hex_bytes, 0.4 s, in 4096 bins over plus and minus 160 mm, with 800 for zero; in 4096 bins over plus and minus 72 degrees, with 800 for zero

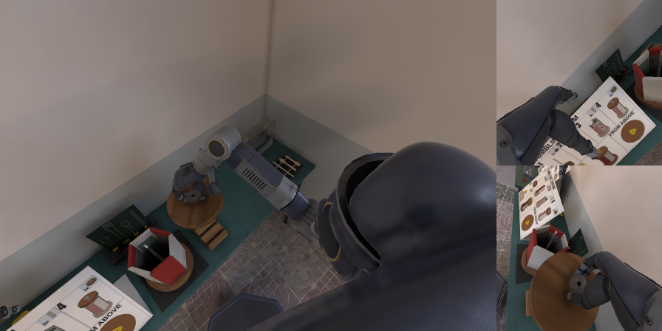R -167 565 315, 1 100 0, -100 1 -10, 36, tips 17 21 126, 22 72 127, 4 72 128, -10 40 66, -21 39 60. L -470 542 -22, 0 100 0, 57 0 -82, 96, tips 15 12 123, 21 -106 124, 4 -106 125, -13 -107 122, -28 -104 102. Base. Camera 887, 0 79 61, 100 0 0

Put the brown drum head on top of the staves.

A45ADD7E37F87F9774C7C8008008008008008008008008008008008008008008007FC800801800800800000800800800800800800800800800800800800800800800800800800
